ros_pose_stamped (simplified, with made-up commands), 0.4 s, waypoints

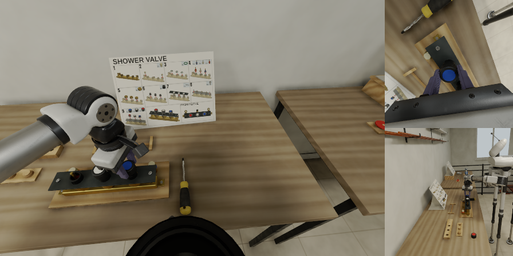R 510 151 128, 0 -1 -100, -95 32 0, 39. Base. Head -6 47. Camera 249 -8 553, 68 -7 -73, -10 -100 0
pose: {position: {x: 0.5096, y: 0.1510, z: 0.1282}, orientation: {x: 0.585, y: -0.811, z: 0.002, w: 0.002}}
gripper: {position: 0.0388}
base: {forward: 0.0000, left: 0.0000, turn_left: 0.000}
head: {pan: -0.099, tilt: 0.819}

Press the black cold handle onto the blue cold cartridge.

pose: {position: {x: 0.5095, y: 0.1508, z: 0.1202}, orientation: {x: 0.585, y: -0.811, z: 0.001, w: 0.000}}
gripper: {position: 0.0000}
base: {forward: 0.0000, left: 0.0002, turn_left: 0.000}
